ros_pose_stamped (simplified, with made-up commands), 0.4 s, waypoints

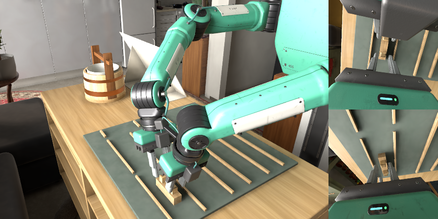R 765 -3 68, 0 29 -96, -100 1 0, 30. L 765 63 67, 0 -30 -96, -100 1 0, 30. Base. Camera 1067 477 541, -48 -75 -45, -84 54 0
right_pose: {position: {x: 0.7653, y: -0.0026, z: 0.0679}, orientation: {x: -0.695, y: 0.703, z: 0.105, w: 0.104}}
right_gripper: {position: 0.0299}
left_pose: {position: {x: 0.7648, y: 0.0632, z: 0.0670}, orientation: {x: 0.697, y: -0.701, z: 0.105, w: 0.107}}
left_gripper: {position: 0.0302}
base: {forward: 0.0000, left: 0.0000, turn_left: 0.000}

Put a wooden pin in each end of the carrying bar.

right_pose: {position: {x: 0.7653, y: -0.0030, z: 0.0511}, orientation: {x: -0.698, y: 0.700, z: 0.107, w: 0.107}}
left_pose: {position: {x: 0.7656, y: 0.0627, z: 0.0512}, orientation: {x: 0.697, y: -0.701, z: 0.106, w: 0.106}}
base: {forward: 0.0000, left: 0.0003, turn_left: 0.000}
